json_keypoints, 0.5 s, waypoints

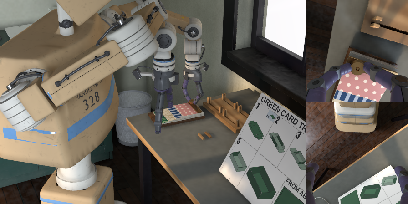R 283 22 313, 0 0 -100, 0 100 0, 126, tips 0 -74 146, 0 74 147. L 247 634 48, 0 0 -100, 85 -53 0, 16, tips 0 18 145, 0 -15 145. Base. Camera 588 -1194 1015, -24 85 -46, 97 26 -2
{"right": {"points": [283.3, 22.1, 433.2, 283.0, -51.2, 313.4, 283.0, 94.9, 313.1], "thumb": [0.0, -74.4, 146.1], "index": [0.0, 73.6, 146.7]}, "left": {"points": [246.3, 634.8, 168.0, 262.1, 624.7, 48.1, 231.1, 644.0, 47.9], "thumb": [0.0, 17.6, 145.1], "index": [0.0, -15.5, 145.0]}, "base": [0.0, 0.0, 0.000]}

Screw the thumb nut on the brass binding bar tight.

{"right": {"points": [283.2, 22.2, 433.2, 283.1, -51.0, 313.3, 283.1, 95.1, 313.1]}, "left": {"points": [245.6, 634.3, 167.1, 254.1, 626.8, 47.1, 238.1, 641.6, 47.0], "thumb": [0.0, -7.2, 132.9], "index": [0.0, 18.4, 125.2]}, "base": [0.1, 0.0, 0.000]}
